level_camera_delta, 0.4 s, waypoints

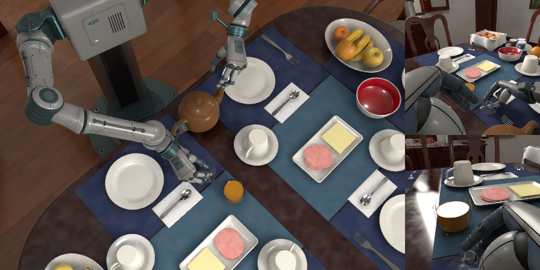R -34 1437 496, 67 74 9, 25 -11 -96, 14, tips 15 32 122, 24 62 122, 6 61 123, -9 31 78, -19 32 70. L 4 1237 737, -54 79 -30, -35 11 93, 54, tips 15 -13 122, 24 -83 123, 6 -82 122, -9 -31 78, -18 -32 70. Camera 1469, -3 92 40, 100 3 0

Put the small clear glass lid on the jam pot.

R500500500500500500486t502516494i499494499m500491496r500499496l502499496 L500500500500500500501t500500500i500500500m500500500r500500499l500500500
